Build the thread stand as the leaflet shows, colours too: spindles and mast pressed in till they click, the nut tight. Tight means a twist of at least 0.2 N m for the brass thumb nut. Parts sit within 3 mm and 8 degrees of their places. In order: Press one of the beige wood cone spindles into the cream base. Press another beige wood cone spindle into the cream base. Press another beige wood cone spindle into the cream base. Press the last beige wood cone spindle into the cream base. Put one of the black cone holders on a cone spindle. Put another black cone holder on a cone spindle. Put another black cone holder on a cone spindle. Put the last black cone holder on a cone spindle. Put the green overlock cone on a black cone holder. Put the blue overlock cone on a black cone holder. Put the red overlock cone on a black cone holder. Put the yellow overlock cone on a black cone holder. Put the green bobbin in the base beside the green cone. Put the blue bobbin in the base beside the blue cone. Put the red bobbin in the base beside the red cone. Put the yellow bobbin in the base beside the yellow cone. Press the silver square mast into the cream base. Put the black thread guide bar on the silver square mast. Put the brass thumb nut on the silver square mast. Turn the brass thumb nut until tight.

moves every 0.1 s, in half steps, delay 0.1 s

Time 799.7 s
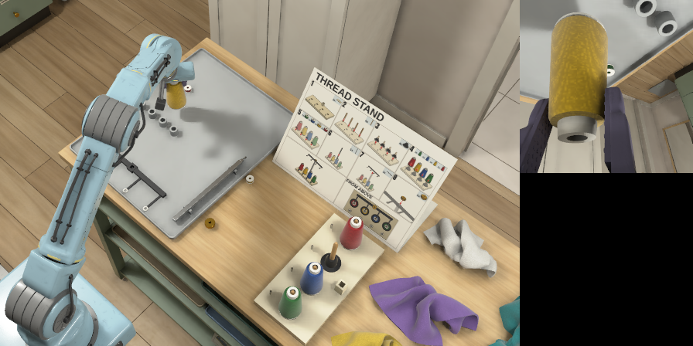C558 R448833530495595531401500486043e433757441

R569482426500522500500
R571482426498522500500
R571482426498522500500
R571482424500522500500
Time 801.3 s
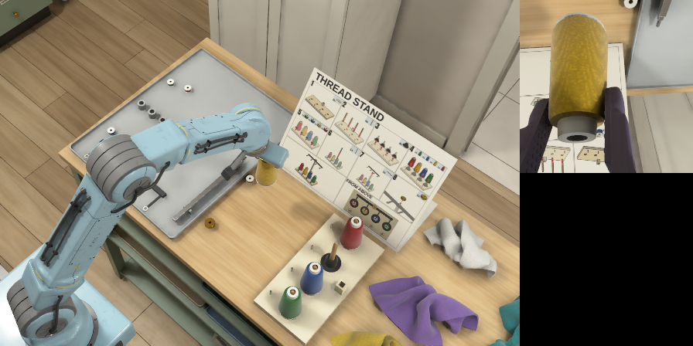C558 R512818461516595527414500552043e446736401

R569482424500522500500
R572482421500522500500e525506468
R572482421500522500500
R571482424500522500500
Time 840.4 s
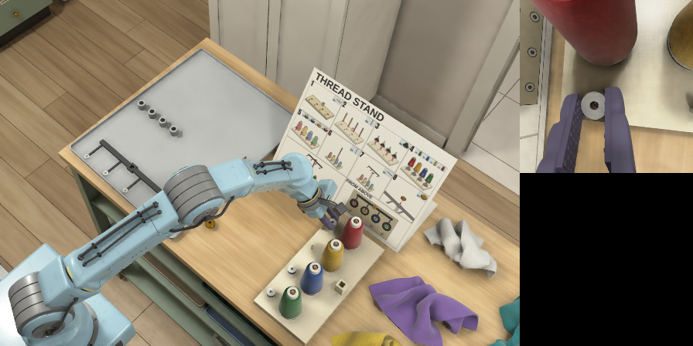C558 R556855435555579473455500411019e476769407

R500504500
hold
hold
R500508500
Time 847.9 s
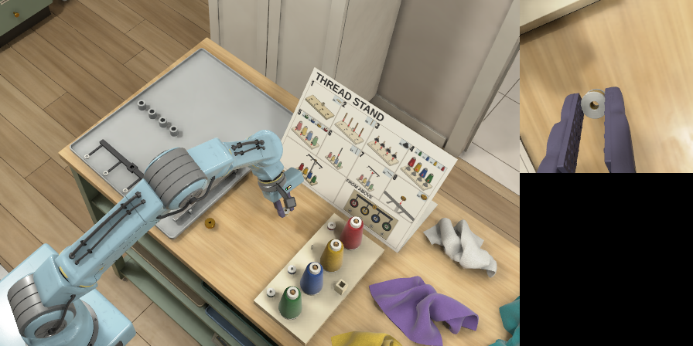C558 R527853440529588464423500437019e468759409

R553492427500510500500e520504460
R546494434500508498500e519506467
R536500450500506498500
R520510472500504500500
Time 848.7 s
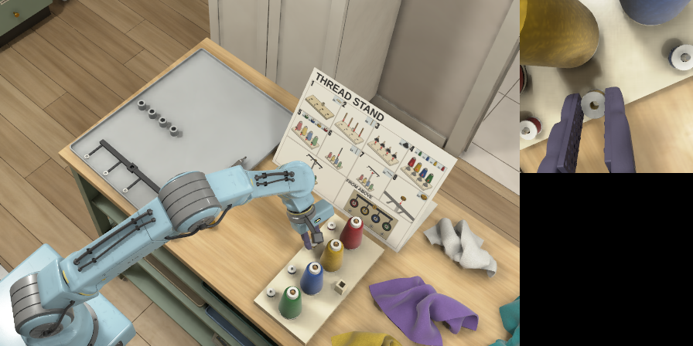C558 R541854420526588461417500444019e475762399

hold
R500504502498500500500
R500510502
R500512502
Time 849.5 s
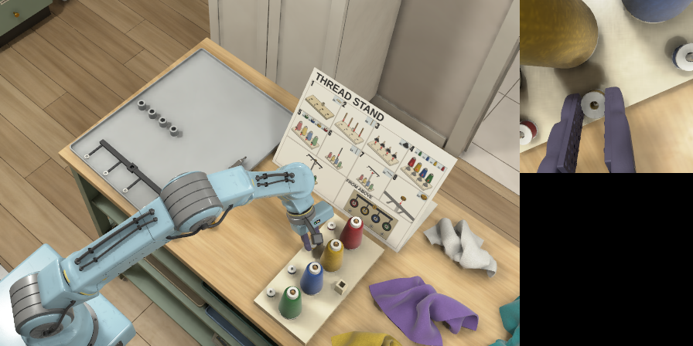C558 R541856420526588460417500444019e475764400

hold
hold
R500510500
R500518500
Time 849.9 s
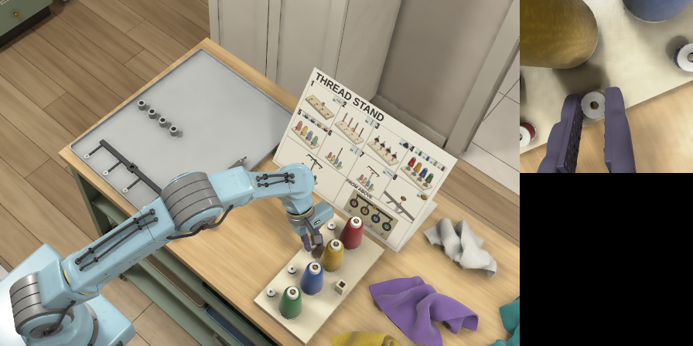C558 R542857420526588460417500444019e476764400

R500518500
R500512500
hold
hold
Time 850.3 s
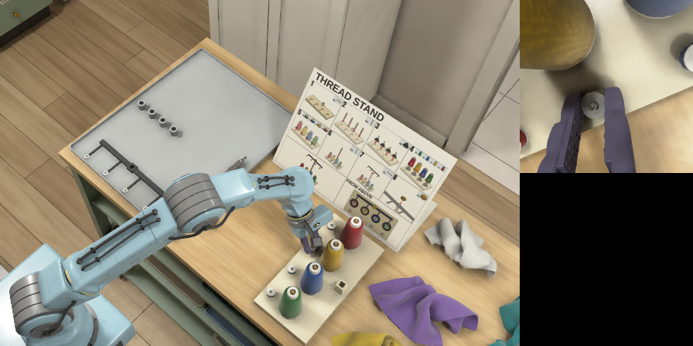C558 R541860420526588460417500444019e477766401

R500502500500500500517
hold
hold
hold
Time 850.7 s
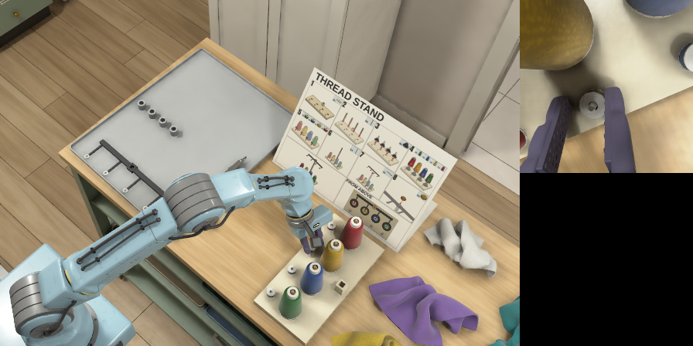C558 R541860420526588460417500444035e477766401

R500498500
R498486500
R496474499
R496468499500502500500
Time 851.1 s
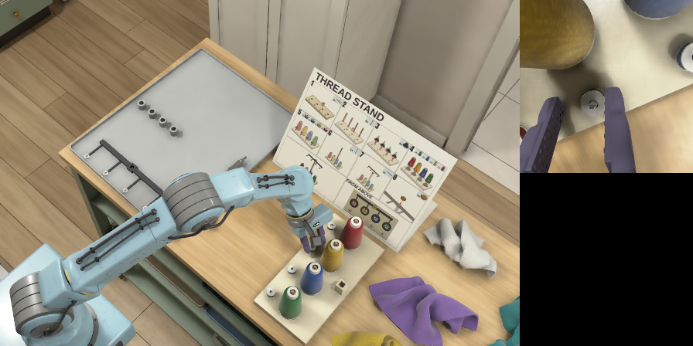C558 R541858420526588460417500444036e476765401

R496468501500506502500
R493472505502516502500
R487484508504524501500
R484492511507530503500
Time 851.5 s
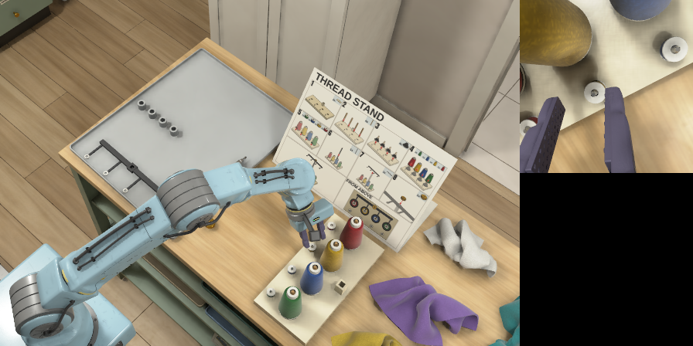C558 R540852421522589460413500452036e474762400

R482496511507534503500
R480498513509536503500
R480498513509538503500
R480498513509538503500
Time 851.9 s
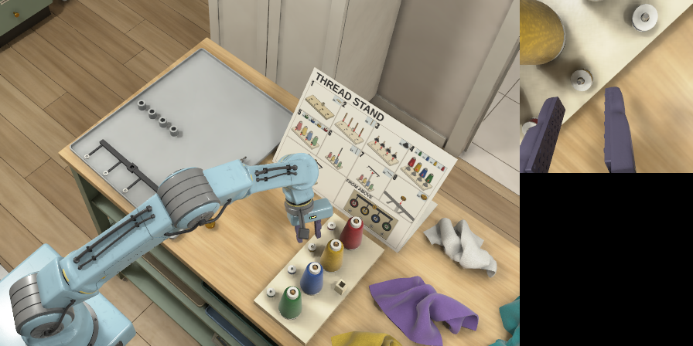C558 R535851424510591461403500476036e474763401

R482500515509536503500
R482500515508536501500e507504495
R482500513508536501500
R482500513508536499500
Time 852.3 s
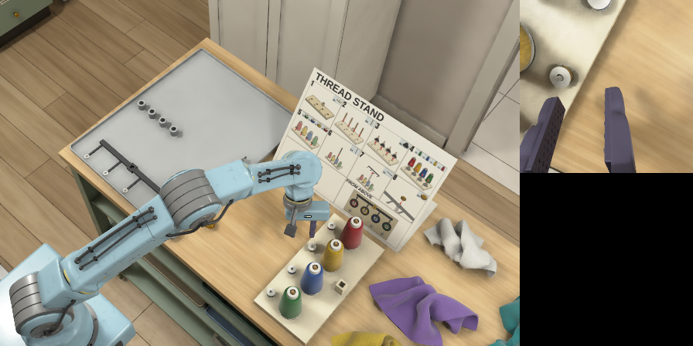C558 R531851427498594466400500504036e475764401

R480500515508536499500
R481498517508536499500
R482500515508536499500
R484500515508536497500
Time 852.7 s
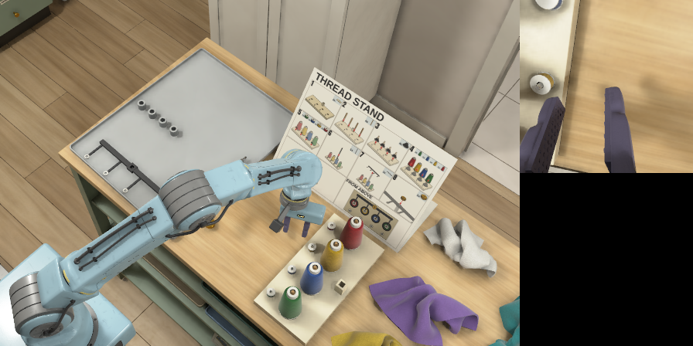C558 R527851430491596473405500532036e475763401

R484500515508536497500
R484500515508536497500
R484500515507536495500
R482498515507536495500
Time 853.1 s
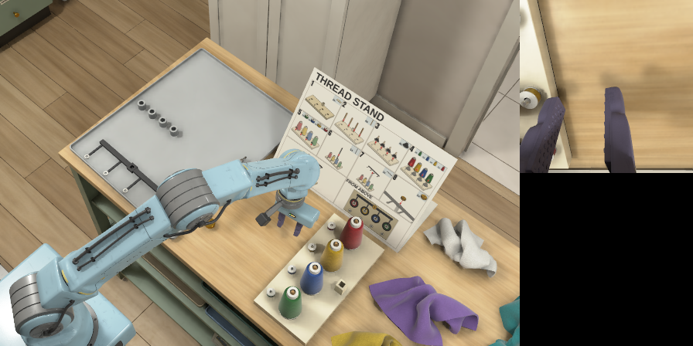C558 R524851433487597482418500557036e474761400

R482498515507536495500
R484500515505536495500
R484500515505536493500
R484500515505536493500
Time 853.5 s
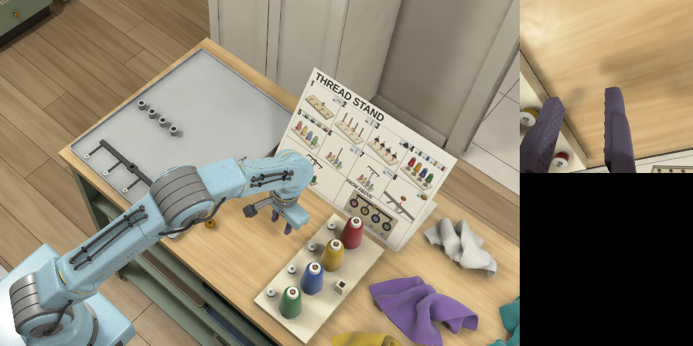C558 R520851437487599490436500577036e472758399

R484500515505536493500
R486500514505536493500
R486498514503536493500
R486500512503536493500
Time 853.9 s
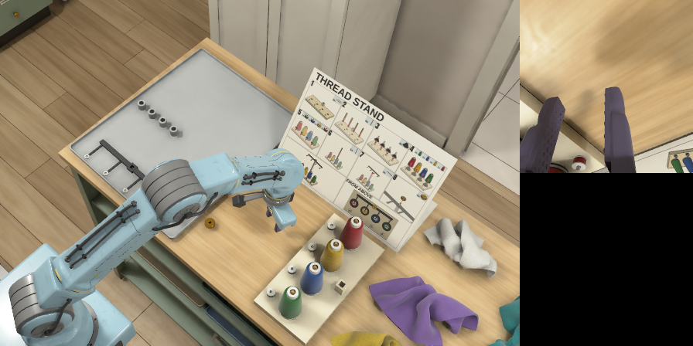C558 R516850440491600497461500592036e468754400

R484500515503536491500e483486505
R484498513501536492500
R484498515501536492500
R486500514501536492500
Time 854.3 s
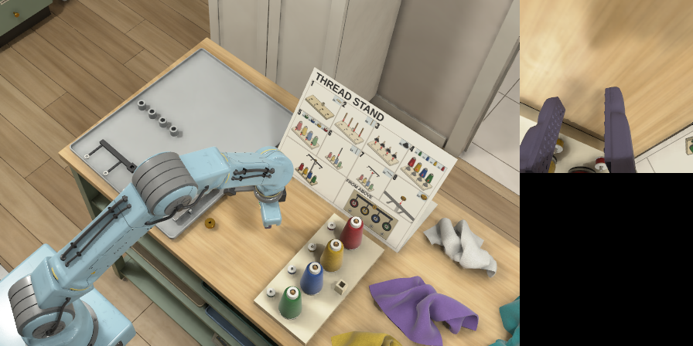C558 R513850443496600499487500599036e464751402

R486498512501536492500
R486500512499536492500
R486498512499536492500
R486498512499536492500
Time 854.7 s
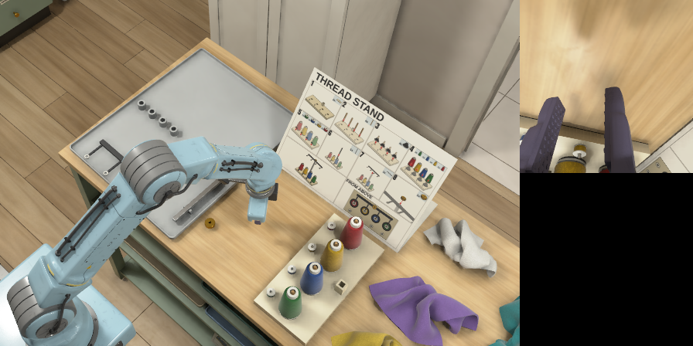C558 R510850446503600499515500599036e459748407

R485498510497536492500
R484500513497536492500
R484500513497536492500
R485498510497536492500
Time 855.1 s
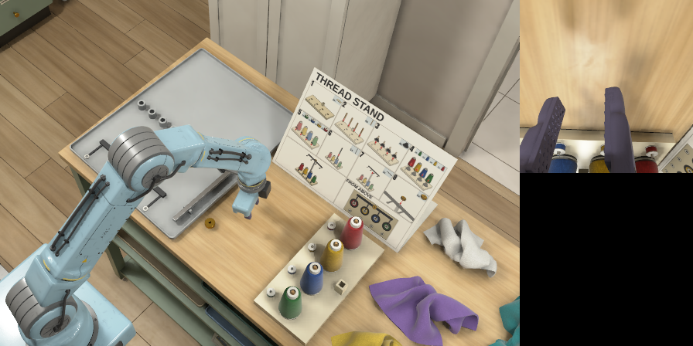C558 R506850448508600496542500591036e453746413

R485498510495534493500
R485498510495536493500
R484500513495536493500
R484500513493536495500
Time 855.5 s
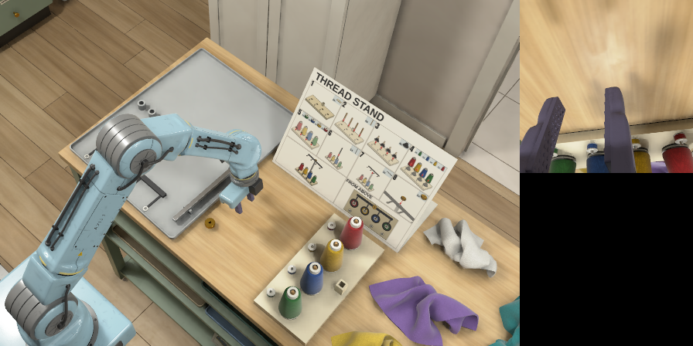C558 R503850451512599490566500575036e446746420

R484500511493536495500
R484500511493536495500
R484500511493536495500
R484500511493536495500
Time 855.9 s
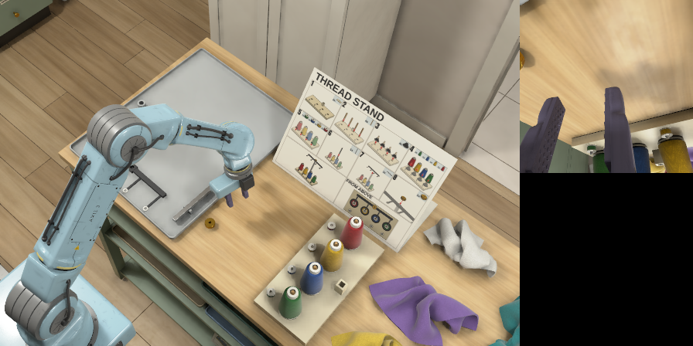C558 R499849453512598482584500554036e441748427

R481500509491536497500
R482498511491536497500
R484498511491536497500e491514522
R482500511491536497500
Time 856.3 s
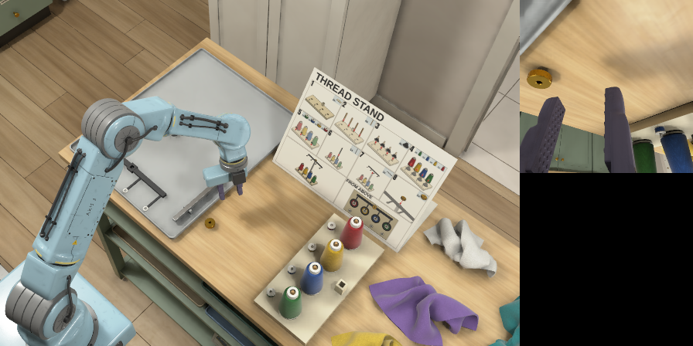C558 R495849456508596473596500529036e436751434

R482500511492536499500
R482500511492536499500
R481498509492536499500
R480498513492536501500
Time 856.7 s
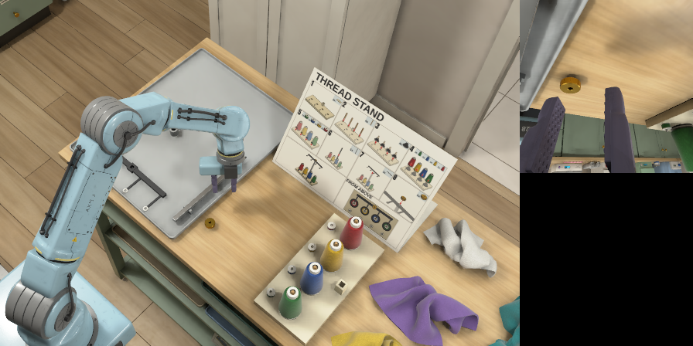C558 R491849458500594465600500501036e434755438

R482498511492536501500
R482500511492534501500
R482498513492536501500
R482500513492536503500
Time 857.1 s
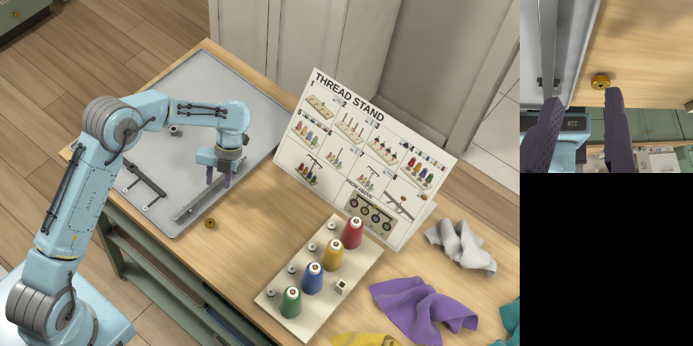C558 R487848461489592461597500474036e434759442

R482500513492536503500
R482498511492536503500
R480498513493534505500
R482500513495532505500
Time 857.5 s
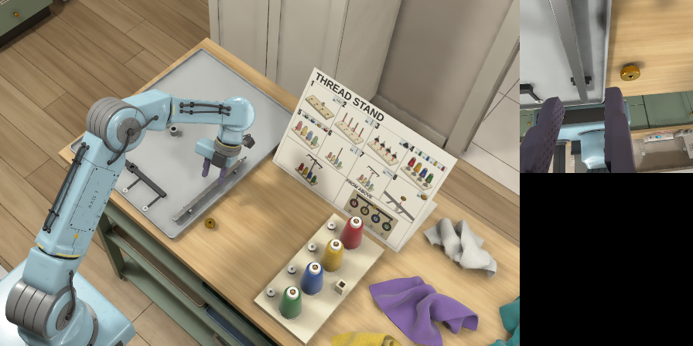C558 R483848464476589461586500448036e434763445

R485504510494528503500
R491510506496520503500
R494516503498512502500
R496512501
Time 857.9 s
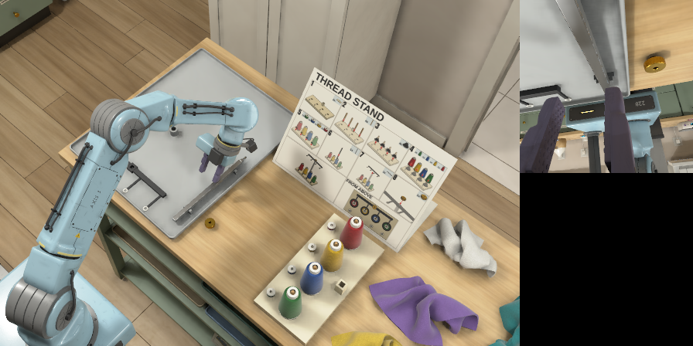C558 R480850466467587463575500433036e436766447

hold
hold
hold
R502512500
R500520500
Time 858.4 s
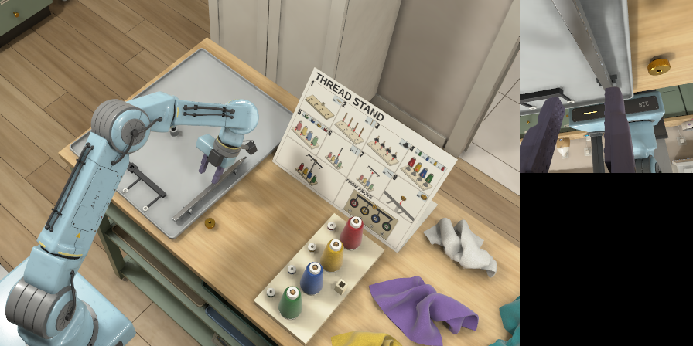C558 R479851466466587463574500433036e436767447

R500516500
hold
hold
hold
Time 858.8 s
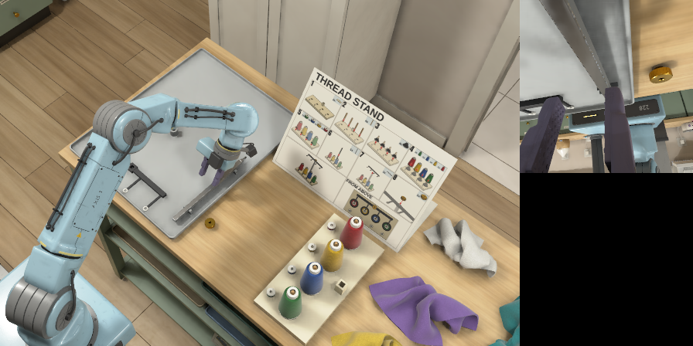C558 R479854466466587463574500433036e436769448

R500516500500502500490
R500532502
R500538502
R498534500
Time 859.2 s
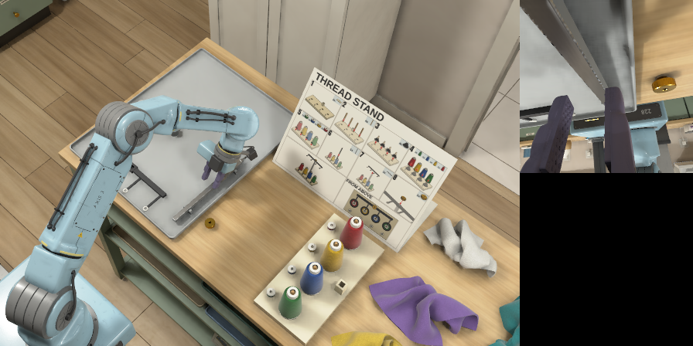C558 R480858466466586463573500432026e437771449

R496526501
R498518502
hold
R500502500
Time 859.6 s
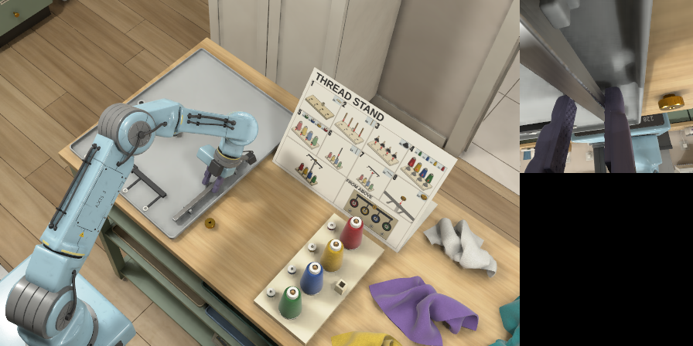C558 R479863466466587463573500432026e438774451

hold
hold
R500500500500500500474
hold
hold
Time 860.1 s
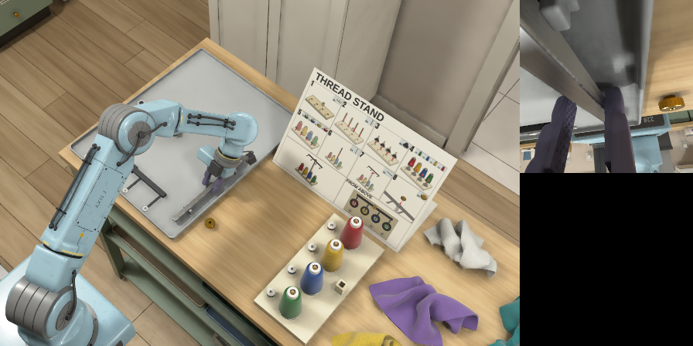C558 R479863466466587463573500432023e438774451

hold
hold
hold
R500496500
R500478500
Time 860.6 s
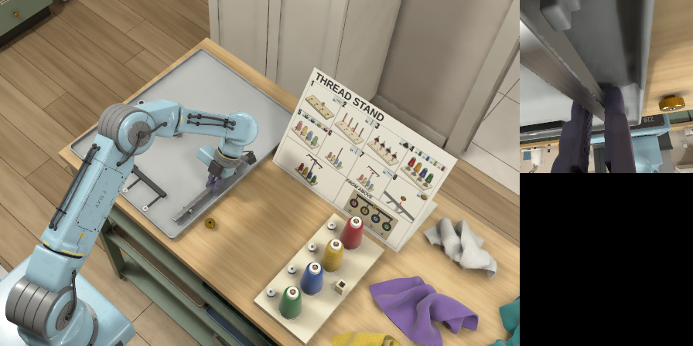C558 R479863466466587463573500432011e437774451

R500460500
R502458500
R502468500
R500484500
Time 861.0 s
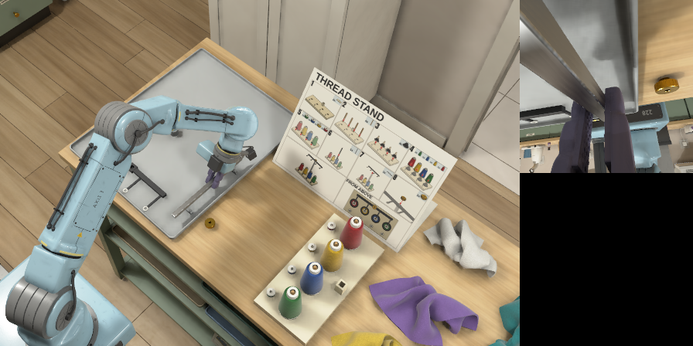C558 R479857466466587464573500432011e436770449

hold
R500500500
hold
R504496499
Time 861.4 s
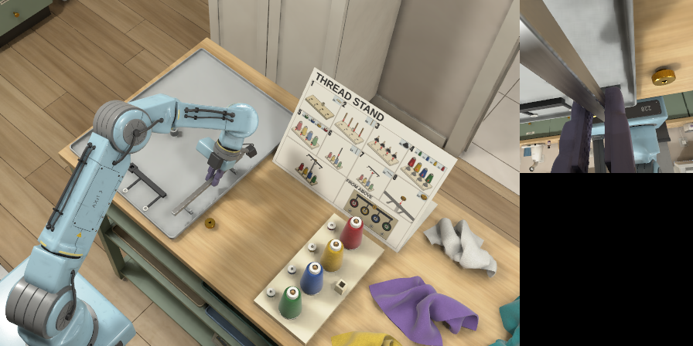C558 R479854466466587463573500432011e436769448

R519482493505500495500e508482485
R540466485512500488500
R563454474519500483500
R580450467525498478500
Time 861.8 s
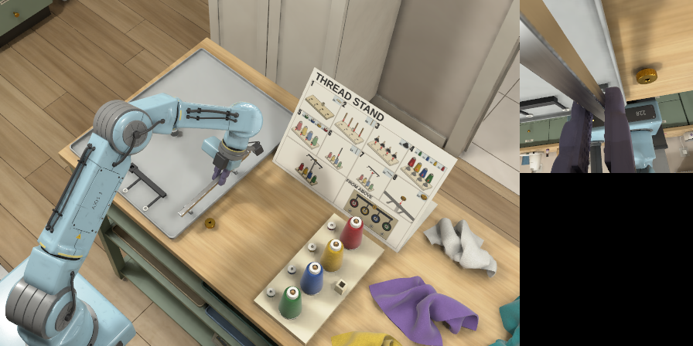C558 R485849464471591469573500432011e437766445

R587446460528498475500
R586444458528500473500
R582444456526500473500
R580444455526500475500
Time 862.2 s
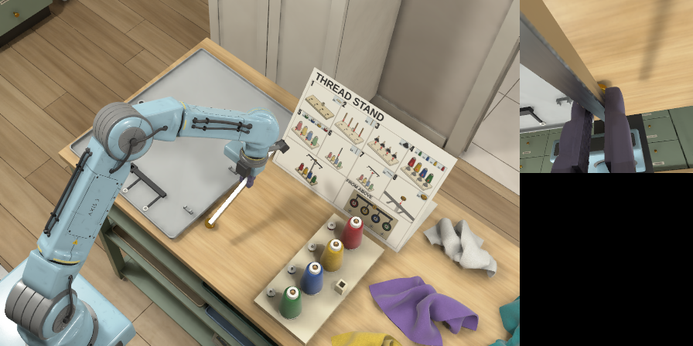C558 R504838455490599489574500432011e440755435

R577444451528500475500
R577444451528498473500
R571442448526498473500
R568442444528500475500
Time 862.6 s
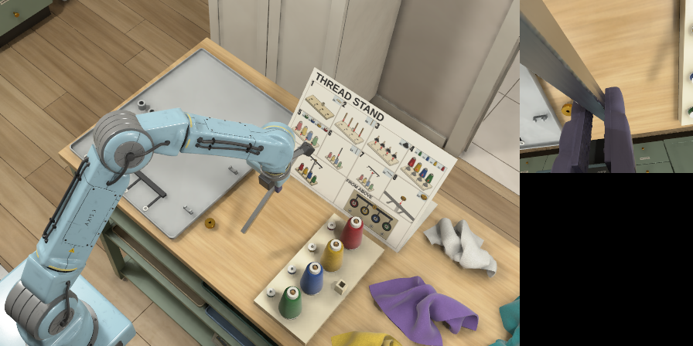C558 R522825444509599510574500433011e443746422

R567442440528500475500
R567442438528498475500
R563440437528498475500
R560440434528500473500
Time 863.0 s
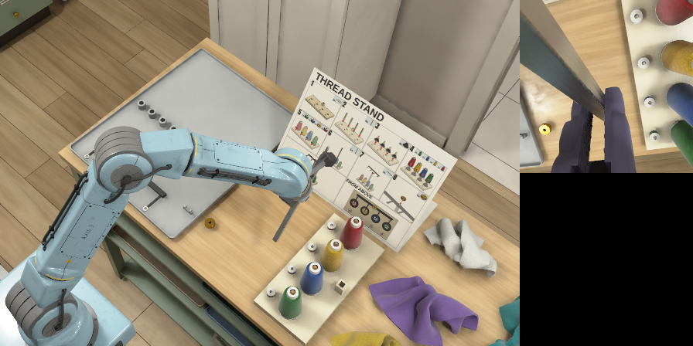C558 R536813431527591531575500434011e446739407

R556444432528500475500
R554452431528500475500
R553472427528498475500
R549496425528498475500
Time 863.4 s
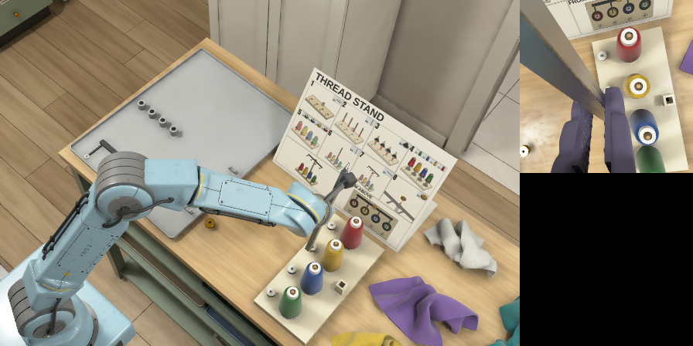C558 R549801416543576549575500434011e450735391

R547526426528500475500
R541548428525500478500
R531558442519500483500e549534437
R521556456514500488500
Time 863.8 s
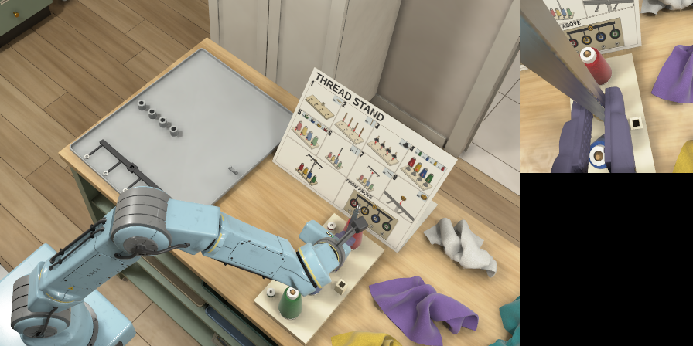C558 R559808400555557562575500434011e458739376

R510546476509498492500
R505532493
R500518500
hold
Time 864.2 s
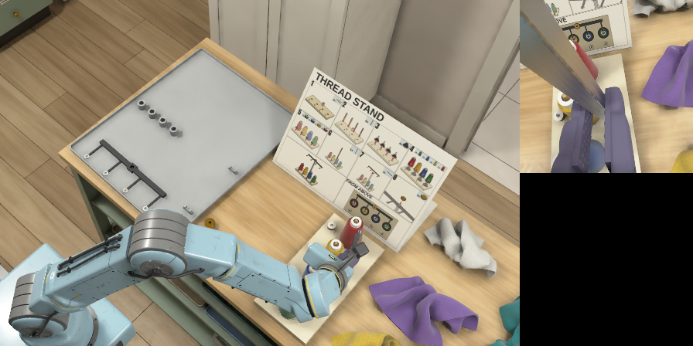C558 R561817396557550565576500435011e465744368

hold
hold
R502506500
R502510500
R500512500
